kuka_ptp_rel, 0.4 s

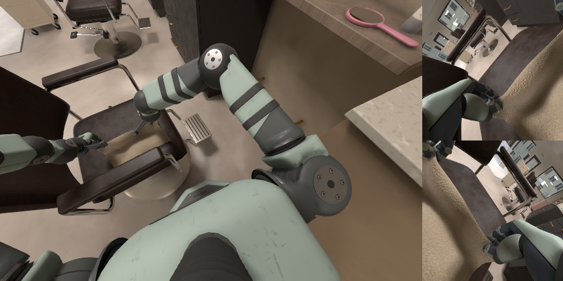R joints 106 -5 58 82 48 16 -17, 548 74 78, 1 0 -100, 96 27 1, 2, tips 14 35 103, 19 50 105, 4 49 104, -11 44 102. L joints 133 26 4 113 10 20 -16, 523 296 81, 1 -1 -100, -99 -13 -1, 0, tips 16 -36 103, 21 -48 105, 3 -47 104, -10 -43 102. Torso joints 379. Camera 110 -25 633, 39 -19 -90, -43 -90 0

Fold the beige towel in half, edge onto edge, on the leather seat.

R: PTP_REL {A1 -6.18, A2 -4.15, A3 -4.42, A4 -14.39, A5 -5.59, A6 -4.03, A7 -6.69}
R: GRIP(0.0)
L: PTP_REL {A1 -9.72, A2 -1.71, A3 2.33, A4 -11.94, A5 -2.03, A6 -3.02, A7 -0.12}
